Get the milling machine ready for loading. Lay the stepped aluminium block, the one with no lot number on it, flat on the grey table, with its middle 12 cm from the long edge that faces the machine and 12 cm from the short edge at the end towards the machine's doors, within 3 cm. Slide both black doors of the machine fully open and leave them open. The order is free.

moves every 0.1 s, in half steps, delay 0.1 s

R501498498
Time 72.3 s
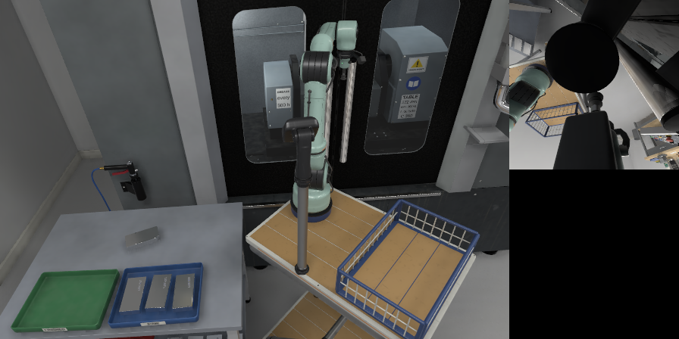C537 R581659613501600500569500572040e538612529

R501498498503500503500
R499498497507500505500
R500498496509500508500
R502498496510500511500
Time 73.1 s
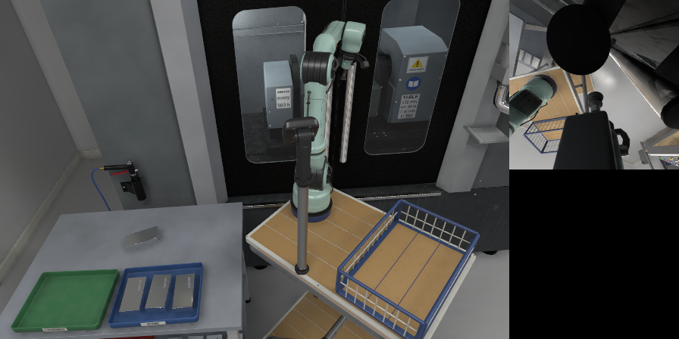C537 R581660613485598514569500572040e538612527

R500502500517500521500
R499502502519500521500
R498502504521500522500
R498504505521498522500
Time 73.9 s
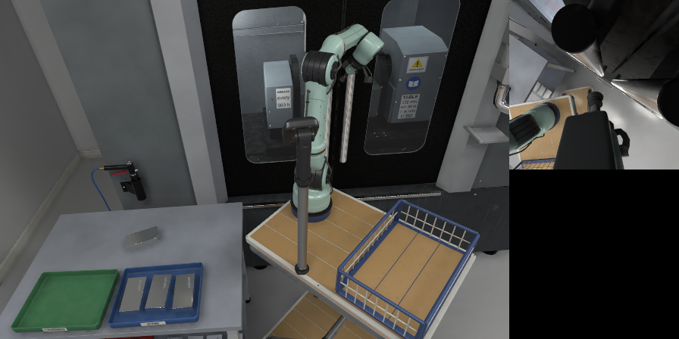C537 R580662616454579541568501573040e540612528

R496504509524498526500
R496506509524500526500
R494506508522500525500
R495504507523500523500
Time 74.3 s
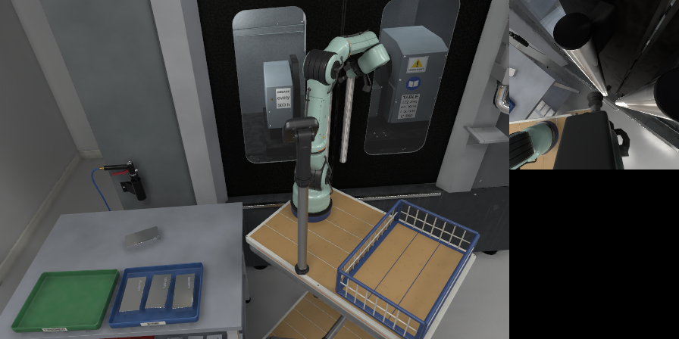C537 R579664619441560553567501574040e543613531

R494504508523498523500
R496506509523498523500
R496504509523500523500
R495502507521500522500
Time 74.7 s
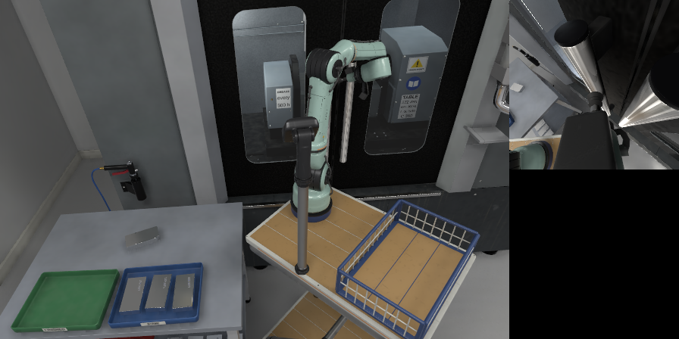C537 R577665622431539561567500574040e546613535

R496502505519500521500
R496502505517498521500
R496500505518498519500
R496500505517500516500
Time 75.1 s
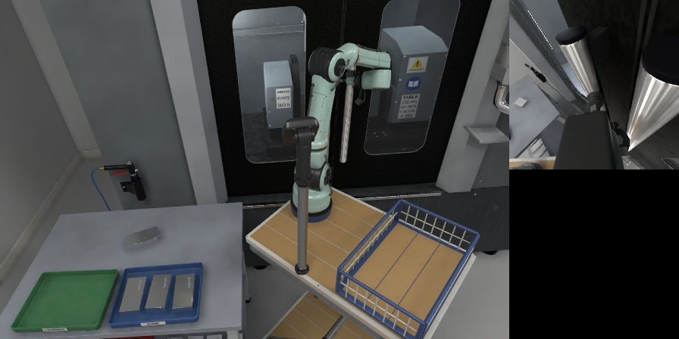C537 R576666623426519565566500575040e549614539

R497500503515500515500
R497498503513498515500
R497498501510498513500
R497498501509500510500
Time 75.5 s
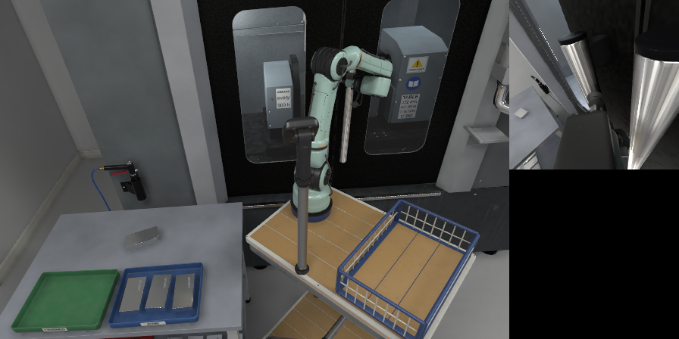C537 R576666625425505566566500575040e552615543

R498498499508500508500
R499498497
hold
hold
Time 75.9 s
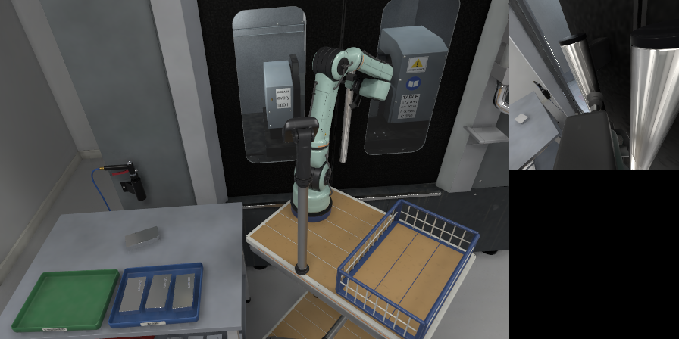C537 R576666625425500566566500575040e552616544

hold
hold
hold
R498496495
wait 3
R496498498
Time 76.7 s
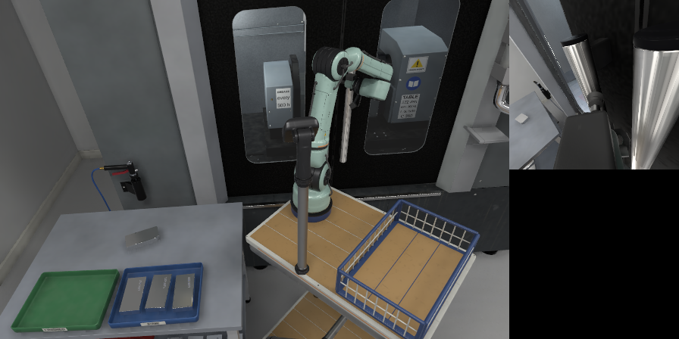C537 R575666625425500566566500575040e552615544

R491498500
R488498501
R488498503
R487498501
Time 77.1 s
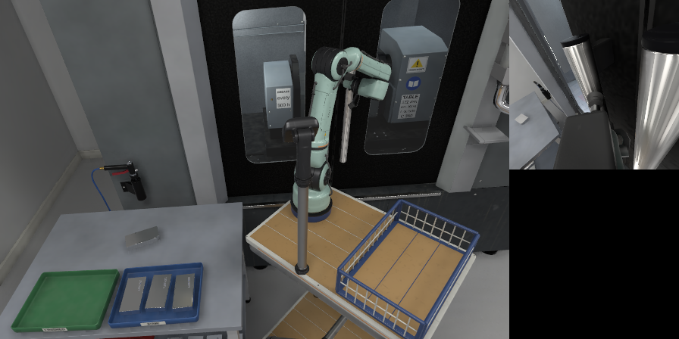C537 R573666626425500566566500575040e551615543

R488498497
R489498495
R486498496500498500500
R486496498
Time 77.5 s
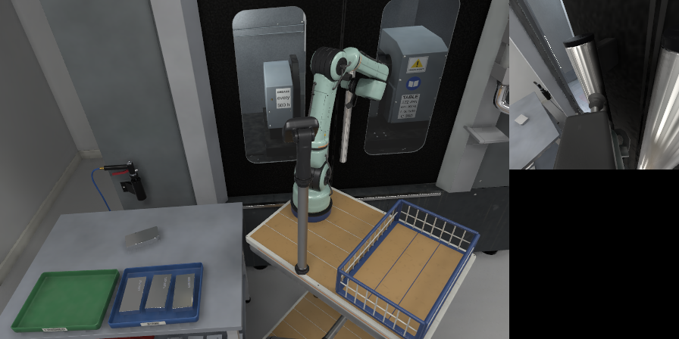C537 R571666625424500565565500576040e550615542

R485496500
R483498499500498500500
R481500498
R478500499
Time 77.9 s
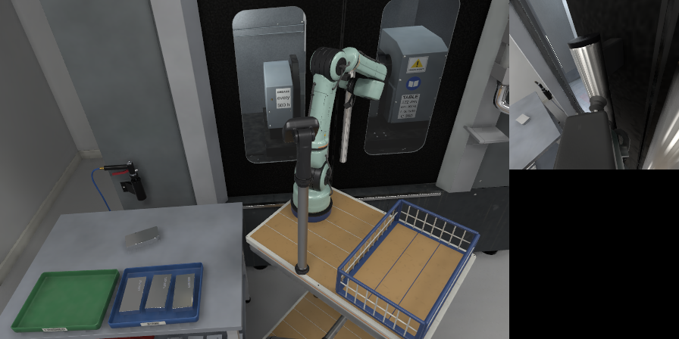C537 R569666625424500565565500576040e549615541

R478500501500498500500
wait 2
R485498509
R487498514
R487500519
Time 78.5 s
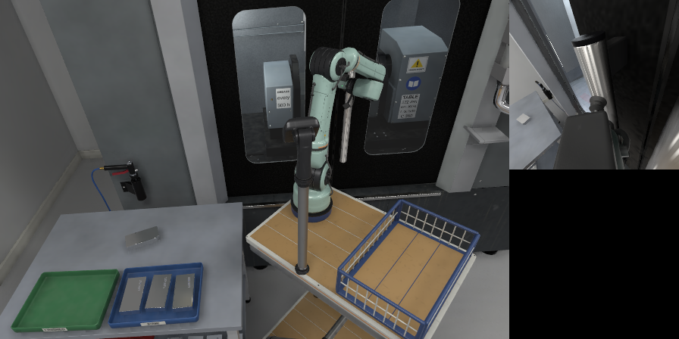C537 R568666625424501565565500576040e549615541

R489500521
R487500525
R483500528
R479500528
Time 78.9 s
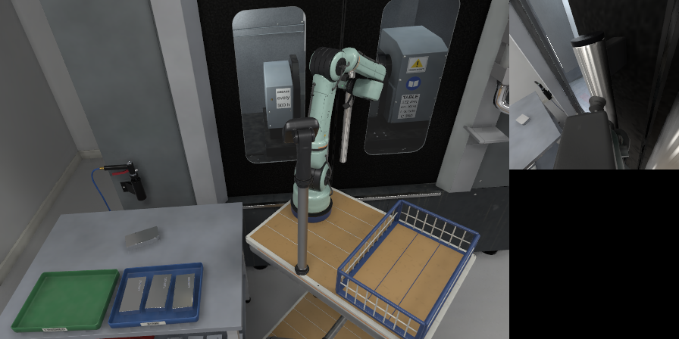C537 R568666625424501565565500576040e549615541

R475500526
R471498527500494500500
R466498527
hold
